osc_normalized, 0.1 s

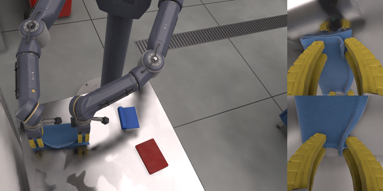R 800 -191 895, 0 0 -100, 93 36 0, 37. L 731 -14 893, 0 0 -100, 94 35 0, 38. Camera 1274 132 2069, -57 6 -82, -15 97 18

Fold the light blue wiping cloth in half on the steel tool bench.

[-0.021, -0.008, 0.123, 0.000, 0.000, 0.000, -0.26, -0.020, -0.009, 0.122, 0.000, 0.000, 0.000, -0.26]
